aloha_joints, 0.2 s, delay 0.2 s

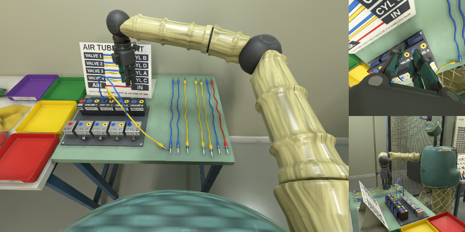R joints 95 7 92 82 99 91 124, 733 222 1003, -5 6 -100, -75 -67 0, 25. Torso joints 605. Camera 128 1 1450, 65 1 -76, 2 -100 0
[1.666, 0.118, 1.603, 1.429, 1.721, 1.581, 2.158, 0.22, 0.605]

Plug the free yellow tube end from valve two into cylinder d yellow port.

[1.679, 0.139, 1.603, 1.433, 1.719, 1.616, 1.841, 0.22, 0.605]
